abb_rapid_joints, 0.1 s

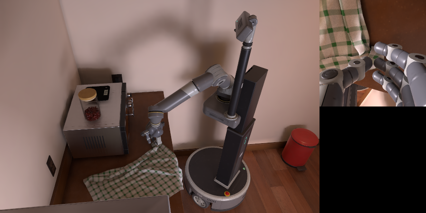R joints -101 46 -38 85 2 69 60, 247 586 992, 13 -7 -99, 94 -30 14, 1, tips 0 -13 176, 30 11 178, 0 12 178, -30 11 178. Torso joints 803. Camera -479 1373 2166, 50 -58 -64, -77 -64 -1
MoveAbsJ [-101.3,45.9,-38.3,85.5,2.3,69.0,59.6], vmax, fine, tool0;
g_MoveTo 1.4;
Set_thumb [0.0,-12.8,175.6];
Set_index [30.3,11.0,177.9];
Set_middle [0.0,11.9,178.0];
Set_ring [-30.3,11.2,178.1];
Set_torso [803.3];

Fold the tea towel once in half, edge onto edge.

MoveAbsJ [-103.3,47.7,-38.5,83.4,-4.9,71.8,70.4], vmax, fine, tool0;
g_MoveTo 15.2;
Set_thumb [0.0,-23.8,175.6];
Set_index [30.3,21.0,177.9];
Set_middle [0.0,21.9,178.0];
Set_ring [-30.3,21.2,178.1];
Set_torso [804.2];
